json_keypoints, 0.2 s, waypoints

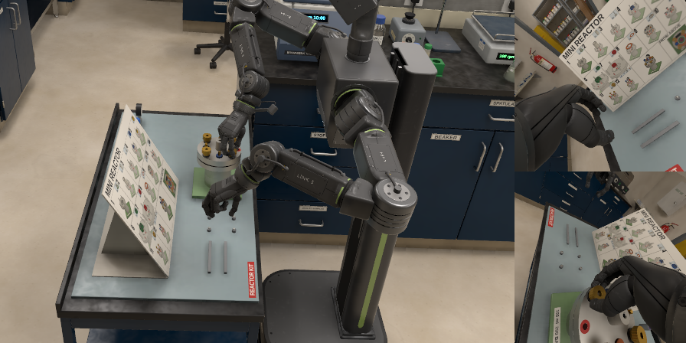R 374 42 167, 0 -1 -100, 63 78 0, 16, tips 9 23 104, 21 49 105, 6 54 105, -9 34 48, -18 34 44. L 408 372 206, 0 0 -100, -100 0 0, 33, tips 12 -17 104, 20 -62 106, 5 -62 105, -8 -34 55, -18 -33 50. Base. Camera 452 1534 1146, -8 -82 -57, -100 4 8
{"right": {"points": [374.2, 42.4, 286.9, 362.8, 27.7, 167.0, 385.7, 55.8, 166.9], "thumb": [9.3, 22.8, 104.0], "index": [21.5, 49.0, 104.8], "middle": [5.8, 54.4, 105.4], "ring": [-8.6, 34.4, 48.0], "little": [-17.8, 33.8, 43.6]}, "left": {"points": [407.8, 371.8, 326.3, 381.5, 372.0, 206.3, 434.1, 371.9, 206.3], "thumb": [12.3, -16.7, 104.2], "index": [20.2, -61.7, 105.7], "middle": [4.9, -62.0, 105.4], "ring": [-8.5, -33.6, 55.3], "little": [-18.1, -32.6, 49.8]}, "base": [0.0, 0.0, 0.000]}

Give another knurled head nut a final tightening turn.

{"right": {"points": [374.9, 41.0, 287.4, 367.3, 34.9, 167.4, 384.5, 46.9, 167.5], "thumb": [16.3, 50.8, 92.0], "index": [17.9, 36.3, 99.4], "middle": [4.8, 38.4, 98.4], "ring": [-8.8, 34.7, 47.5], "little": [-17.8, 34.8, 42.6]}, "left": {"points": [408.3, 371.3, 326.3, 382.2, 372.0, 206.3, 434.4, 371.5, 206.3], "thumb": [12.4, -16.3, 104.2], "index": [20.1, -61.8, 105.7], "middle": [5.9, -61.4, 105.3], "little": [-18.0, -32.5, 49.8]}, "base": [-0.2, -0.1, -0.001]}
